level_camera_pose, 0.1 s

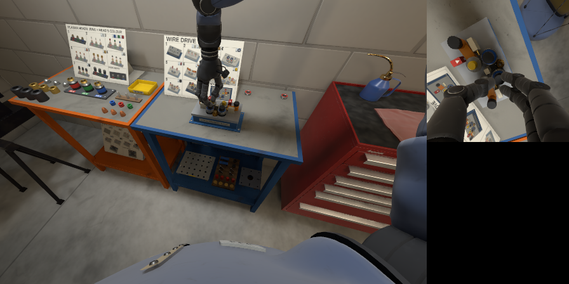R -14 409 577, 0 100 0, -70 0 -71, 10, tips 0 -17 176, 15 15 178, -15 15 178. Base. Camera 536, 0 77 63, 100 0 0
R497602394500600500430500429010t500500500i500500500m500500500 B500500500

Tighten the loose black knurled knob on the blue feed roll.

R496602394500600500467500406009i500500499m500500499
